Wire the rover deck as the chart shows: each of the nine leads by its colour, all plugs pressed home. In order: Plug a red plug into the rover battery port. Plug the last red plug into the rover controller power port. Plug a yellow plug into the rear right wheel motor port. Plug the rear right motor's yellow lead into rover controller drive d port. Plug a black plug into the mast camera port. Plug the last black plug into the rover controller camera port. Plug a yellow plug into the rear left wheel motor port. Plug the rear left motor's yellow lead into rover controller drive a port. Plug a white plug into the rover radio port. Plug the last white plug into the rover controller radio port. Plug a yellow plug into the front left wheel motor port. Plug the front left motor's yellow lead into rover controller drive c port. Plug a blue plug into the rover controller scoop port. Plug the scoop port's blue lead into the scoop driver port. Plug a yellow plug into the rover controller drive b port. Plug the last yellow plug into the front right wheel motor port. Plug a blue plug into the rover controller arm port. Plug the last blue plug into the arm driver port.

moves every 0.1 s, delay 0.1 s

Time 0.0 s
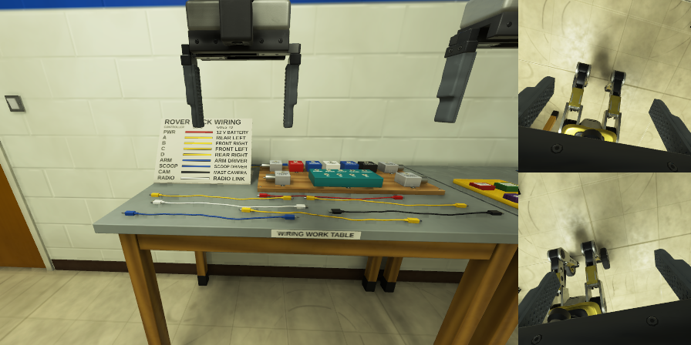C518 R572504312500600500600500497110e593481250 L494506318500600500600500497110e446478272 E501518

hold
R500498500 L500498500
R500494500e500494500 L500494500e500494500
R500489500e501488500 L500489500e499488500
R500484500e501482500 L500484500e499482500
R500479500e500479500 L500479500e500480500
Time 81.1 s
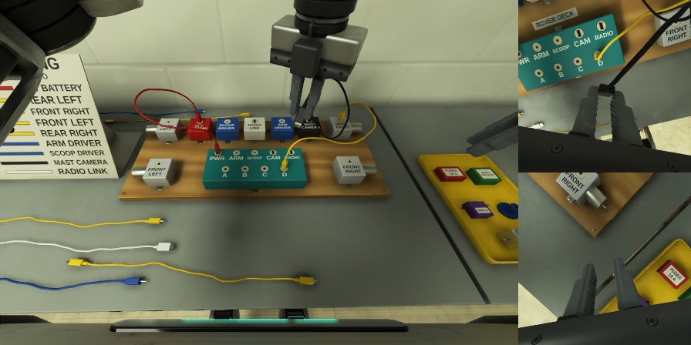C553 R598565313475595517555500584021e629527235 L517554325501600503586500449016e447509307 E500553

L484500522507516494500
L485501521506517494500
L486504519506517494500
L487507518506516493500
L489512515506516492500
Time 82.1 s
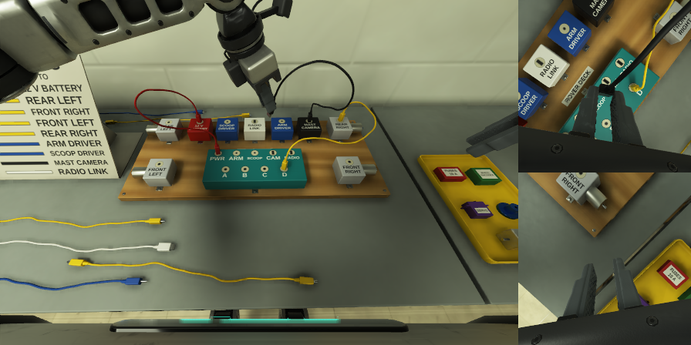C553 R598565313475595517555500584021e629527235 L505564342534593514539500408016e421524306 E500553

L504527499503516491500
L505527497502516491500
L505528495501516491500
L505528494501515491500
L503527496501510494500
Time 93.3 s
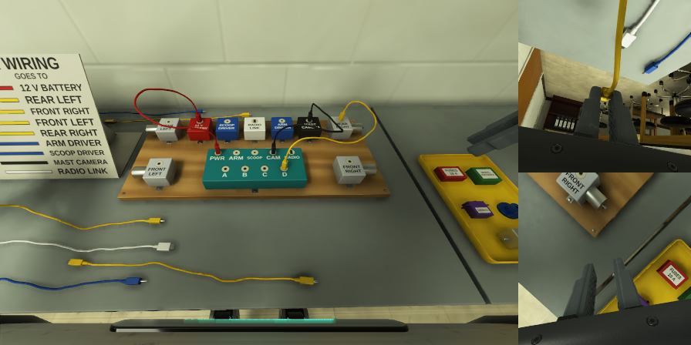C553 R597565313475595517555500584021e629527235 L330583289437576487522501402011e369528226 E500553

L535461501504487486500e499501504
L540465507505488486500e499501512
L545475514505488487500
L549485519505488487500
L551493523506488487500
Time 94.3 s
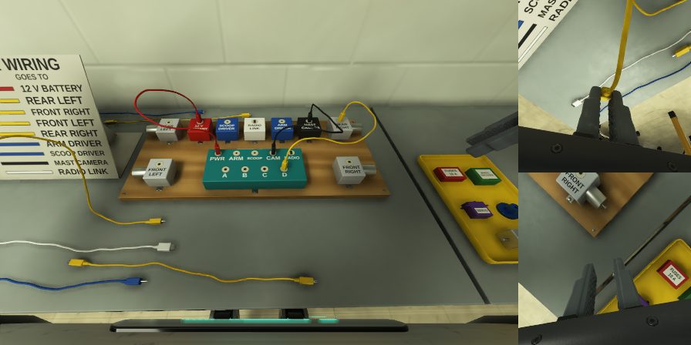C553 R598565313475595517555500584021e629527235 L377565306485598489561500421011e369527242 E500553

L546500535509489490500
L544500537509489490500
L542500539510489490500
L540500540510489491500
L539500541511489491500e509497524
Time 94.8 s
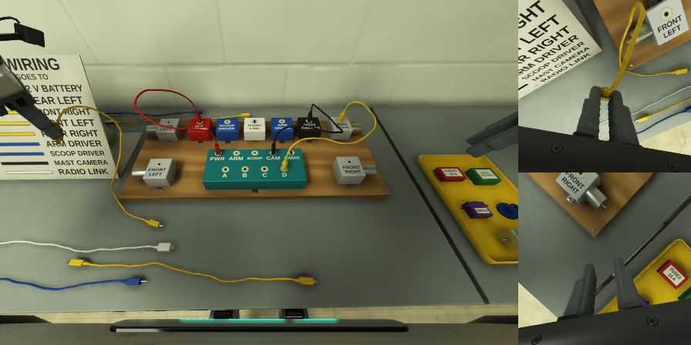C553 R597565313475595517555500584021e629527235 L401566326504600504576500435011e372526257 E500553

L538500543512489492500e510497525
L535500545512488493500e511500525
L533502546512488493500e512500524
L531507547513489493500e513502524
L527512546514489494500
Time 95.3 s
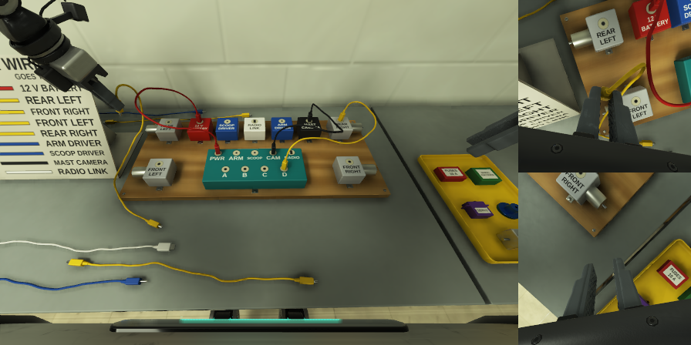C553 R597565313475595517555500584021e629527235 L421566349515595527588500453011e378525271 E500553

L521522544514488494500
L514530541514488495500
L505534535513489496500
L499535527511491497500
L497531515507494498500
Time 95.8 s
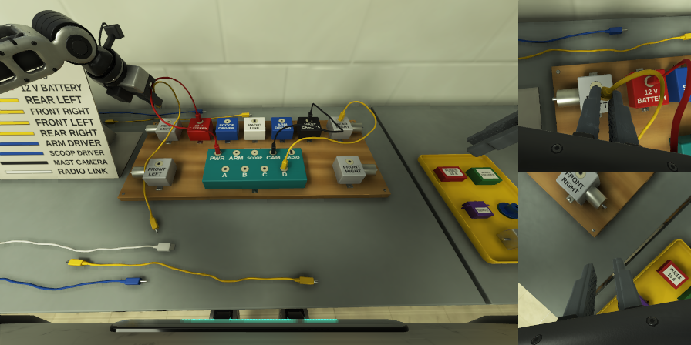C553 R597565313475595517555500584021e629527235 L429580371515585551596499472011e384531280 E500553

L498525505504498500500
L498515500
hold
hold
hold
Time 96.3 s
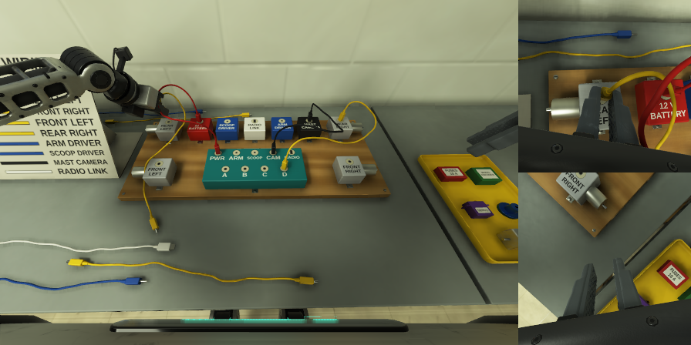C553 R597565313475595517555500584021e629527235 L429589373514582556597500475011e385536280 E500553

L499505500
L499509501
L500510501
L500507500
L500507499
L500507500
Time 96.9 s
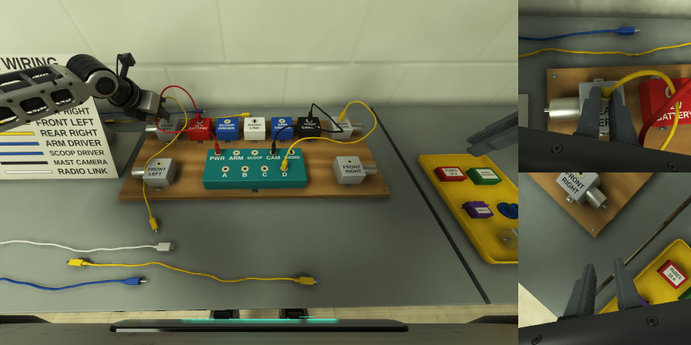C553 R598565313475595517555500584021e629527235 L429592373514582556597500475011e385538280 E500553

L500507500
hold
hold
L500508500
L500511500
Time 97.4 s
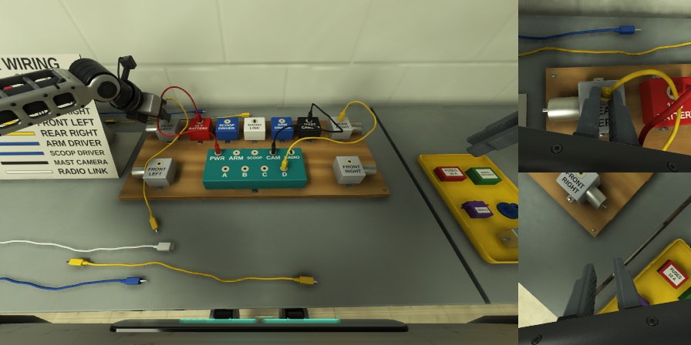C553 R597565313475595517555500584021e629527235 L429593373514581556597500475011e385538281 E500553

L500513500
L500515501
L500515501
hold
hold
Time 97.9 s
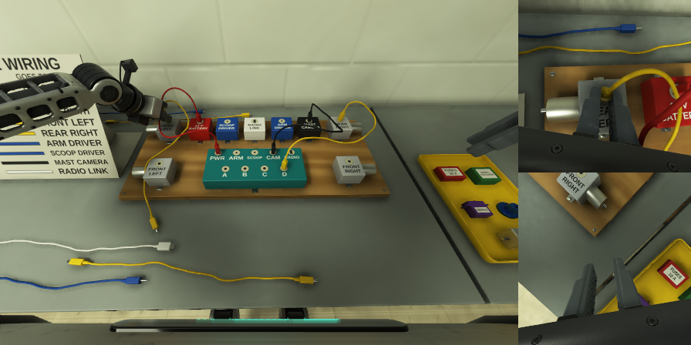C553 R597565313475595517555500584021e629527236 L429595374515581557597500475011e385539281 E500553

L500505500
L500499500
L500498500
hold
hold
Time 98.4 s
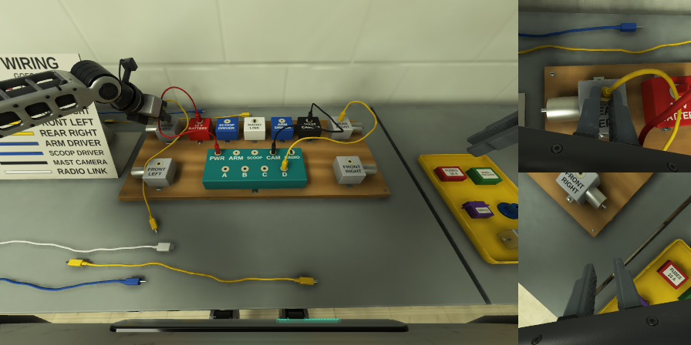C553 R598565313475595517555500584021e629527235 L429595373514582555597500475011e386539280 E500553

hold
L500498499500500500511
hold
hold
hold
L499498499
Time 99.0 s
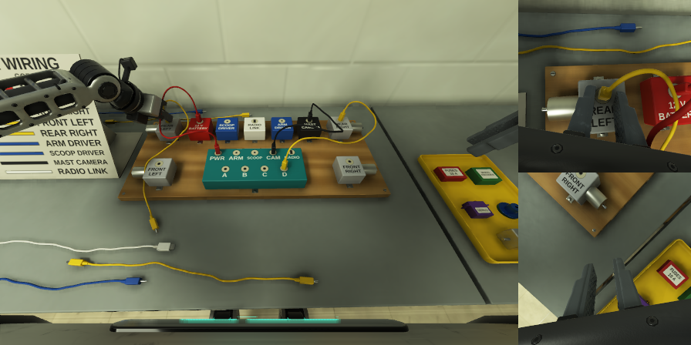C553 R597565313475595517555500584021e629527235 L429594373514582555597500475022e385538280 E500553

L497486490e492490491
L495471480
L494461473
L493457470499499500500
L491458469496497501500
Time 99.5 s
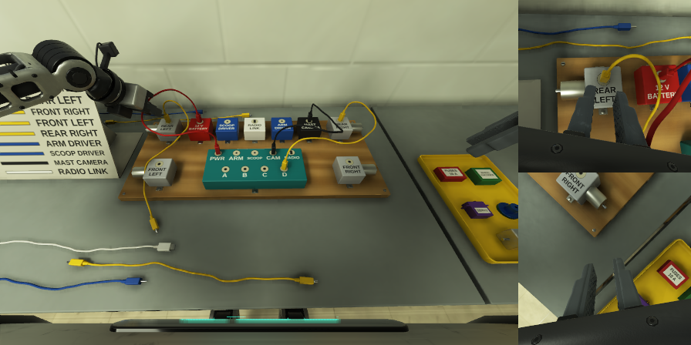C553 R598565313475595517555500584021e629527235 L426581364514582556597500475022e380534274 E500553

L490463468493495501500
L491471466489491502500
L493479463486488502500
L497487459485487501500
L500493456484487501500
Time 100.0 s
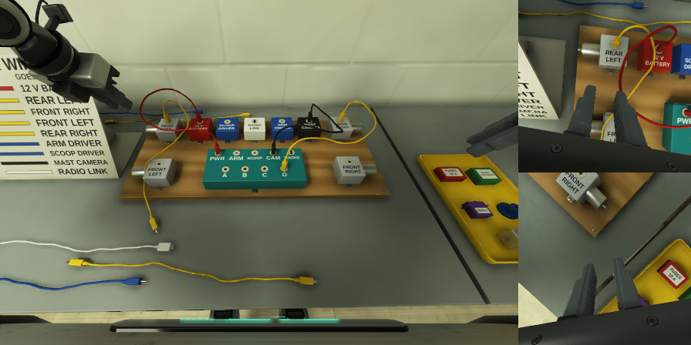C553 R598565313475595517555500584021e629527235 L422565345504591542599500490022e376527266 E500553

L503498455484487501500e500492498
L506500455484488500500
L508502454484487498500
L509503454484487498500
L510508455484487497500
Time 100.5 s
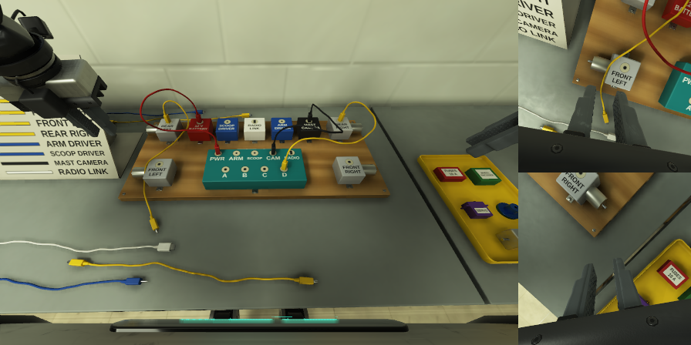C553 R597565313475595517555500584021e629527235 L424565321498599516599500514022e375525264 E500553

L511515458484487497500
L511525465485487496500
L511533472485487495500
L511537480485487494500
L511539486486488494500
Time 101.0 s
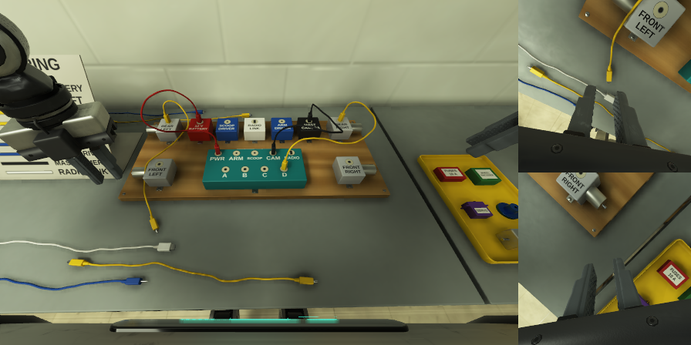C553 R598565313475595517555500584021e629527235 L430577302505599488593500537022e374527261 E500553

L511539490487488493500
L512538491488488493500e502507505
L509533493493493496500e502507504
L505525495498498499500e501507502
L502514497
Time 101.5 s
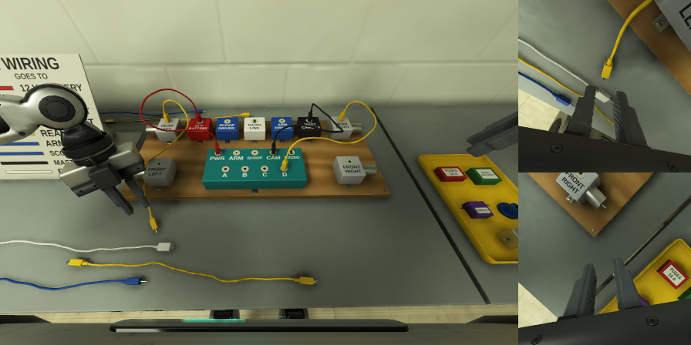C553 R598565313475595517555500584021e629527235 L436596297518594471585500553022e375532263 E500553

hold
hold
hold
L502513497500499500500
L504525494
L504527494500499499500
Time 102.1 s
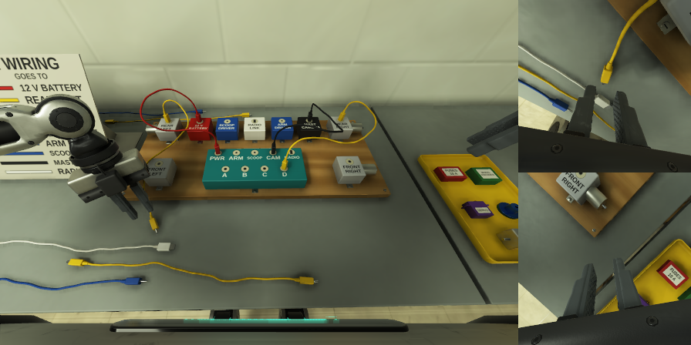C553 R597565313475595517555500584021e629527235 L436600296518594471585500553022e375534263 E500553

L504523495
L503518496500499500500
L502512498
L501506499
hold
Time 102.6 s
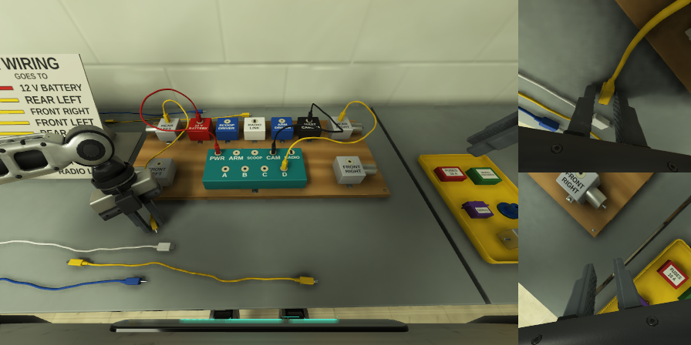C553 R597565313475595517555500584021e629527235 L438611294519594471584500555022e376538264 E500553

hold
L500501499500500500478
hold
hold
hold
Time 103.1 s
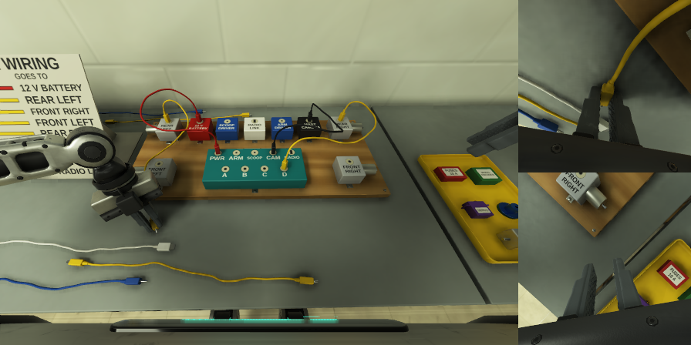C553 R597565313475595517555500584021e629527235 L438612294519594472584500555011e376538264 E500553

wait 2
L499496498500495500500
L498491497500489500500
L498492497500484500500
L498497497500482500500
L498500497500481500500
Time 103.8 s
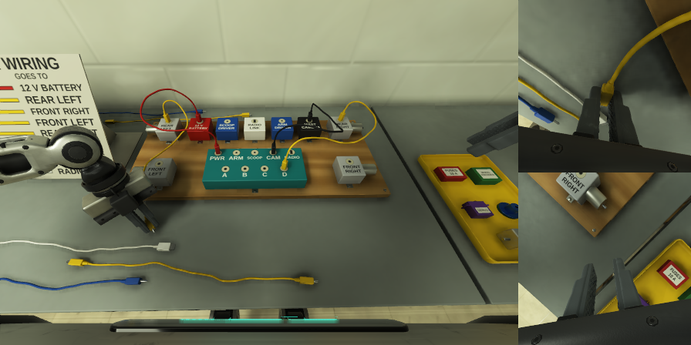C553 R598565313475595517555500584021e629527235 L437609292523594475573500569011e374536260 E500553

L498500497500481500500
L498500498500481500500
L498501498500482499500
L498505498500487499500
L498509498500493500510
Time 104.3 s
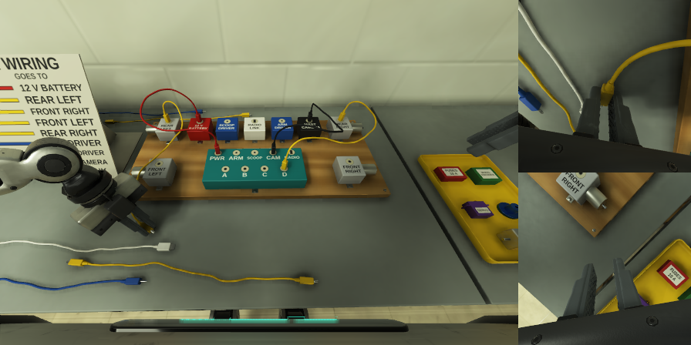C553 R597565313475595517555500584021e629527235 L436610291531594485545500589011e371534252 E500553

L499507499500497501506
hold
L500501499500500500500
L500500499499500499500
L500499499497500494500
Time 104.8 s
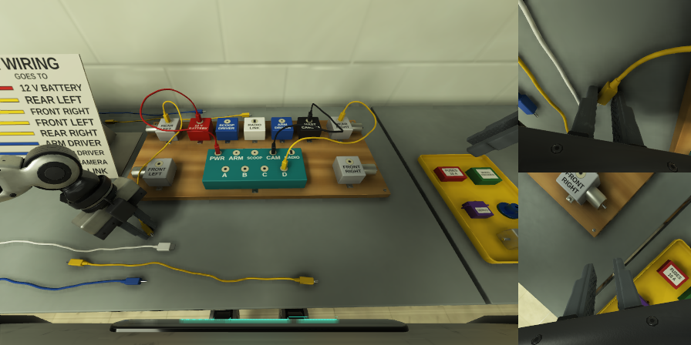C553 R597565313475595517555500584021e629527235 L436612291531594486541500591017e371535251 E500553

L500497500495500488500
L499496501494500485500
L499497501493500485500
L499499500493500485500
L500499501493500485500
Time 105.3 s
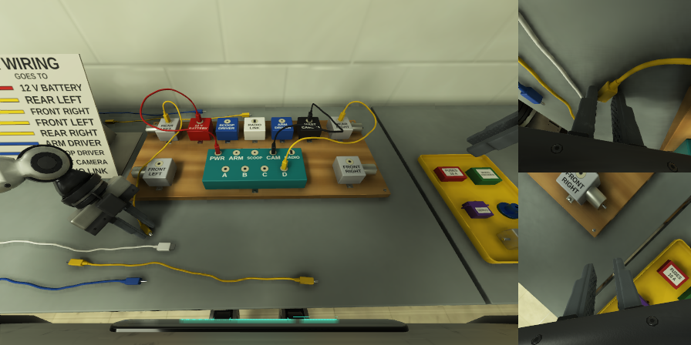C553 R598565313475595517555500584021e629527235 L435610291551583476541500591017e371534249 E500553

L500499501494500485500
L499499500494500485500
L499499500493500485500
L499499501494500487500e503505510
L500500501496500492500
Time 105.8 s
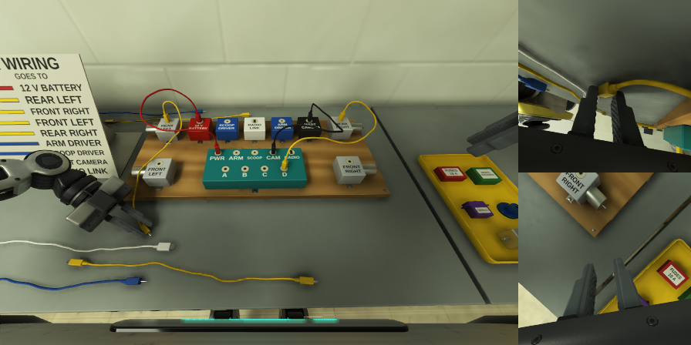C553 R598565313475595517555500584021e629527235 L435610291572561467541500591017e371537252 E500553

L500500500
L500500499
hold
hold
L498499501
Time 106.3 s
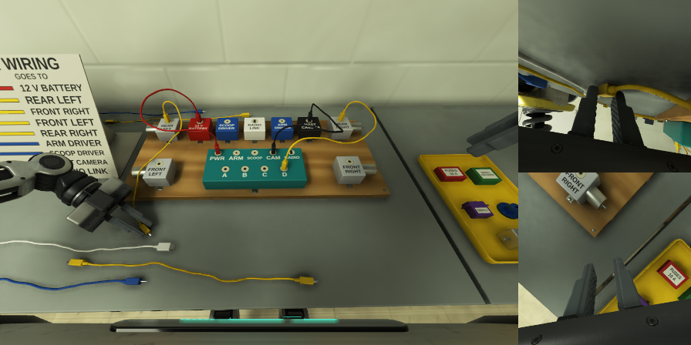C553 R597565313475595517555500584021e629527235 L435610291574557466541500591017e372538254 E500553

L496499502
hold
hold
hold
L500500500500500500491
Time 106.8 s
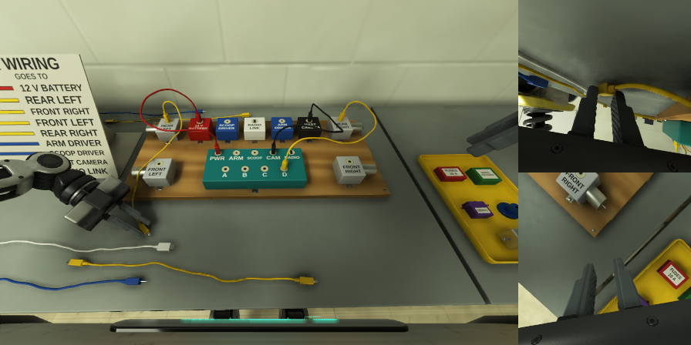C553 R598565313475595517555500584021e629527235 L434609291574558466541500591017e372538254 E500553

L500500500500500500491
L500500500500500500494
L500500500500500500494
L500500500500500500494
hold
L500503500
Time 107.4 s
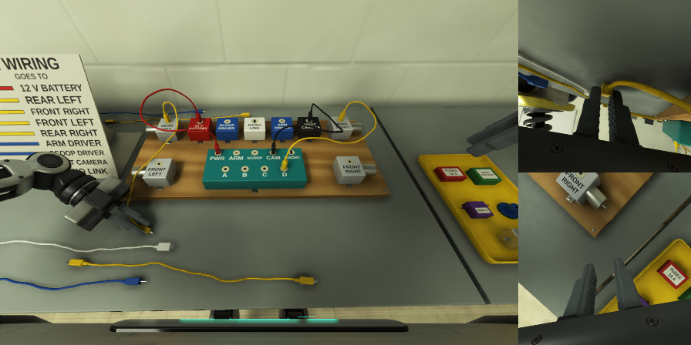C553 R598565313475595517555500584021e629527235 L434609291574558466541500591011e372538254 E500553

L500507500
L500509500
L500510499
hold
hold
L496493499502501505500
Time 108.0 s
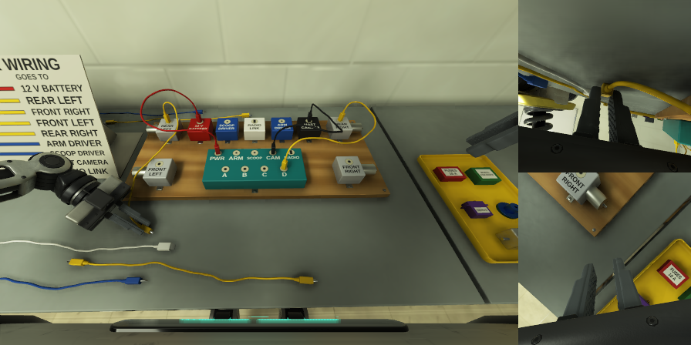C553 R597565313474595517555500584021e629527235 L434610292575556466542500591011e372539255 E500553

L493476499504503509500
L495458499506505512500
L497452498507507514500
L499452499508507515500
L501453500509507516500
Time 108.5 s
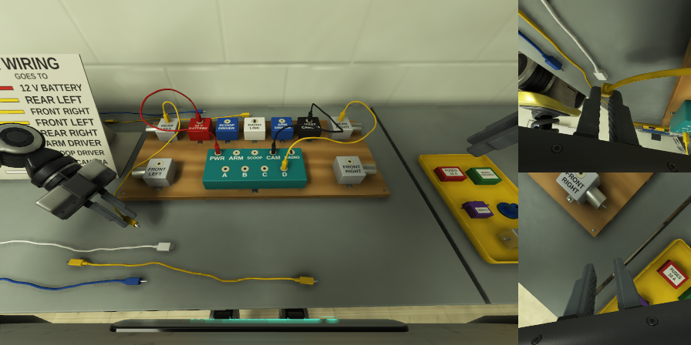C553 R597565313475595517555500584021e629527235 L432595291562571467548500588011e370532247 E500553

L502452501509507516500
L502452502509507515500
L503452503510508514500
L506454506510508514500
L515460511510507514500e510487538
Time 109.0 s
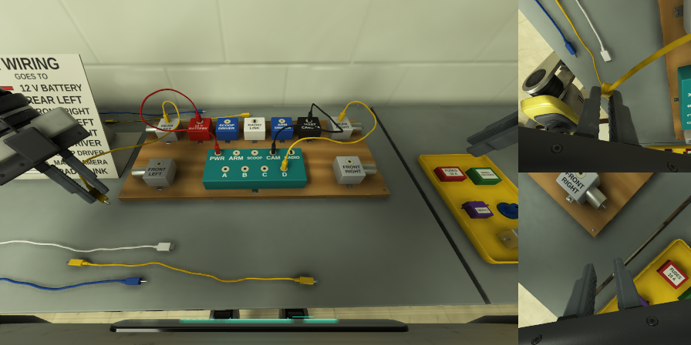C553 R597565313475595517555500584021e629527235 L432569292534591476559500581011e370528248 E500553

Re500500499 L525468517511507514500e516483549
L534480522512507514500e524482556
L539491525512507513500
L542497528512508512500
L543501529513508512500
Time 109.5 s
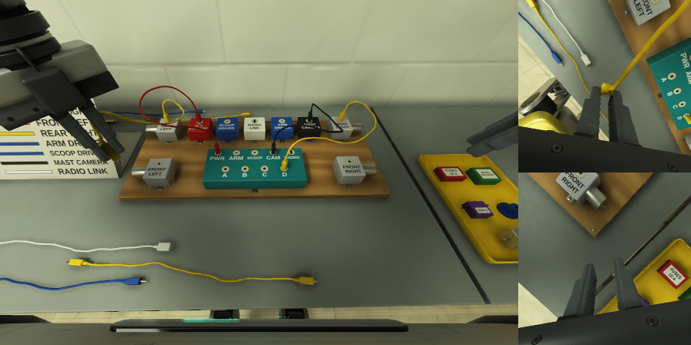C553 R597565313475595517555500584021e629527235 L447554301506600494569500572011e381520274 E500553

L543505529514507512500e548477543
L542510529514507512500e548476535
L537521527514507511500
L531533524514507510500
L523542520515508510500
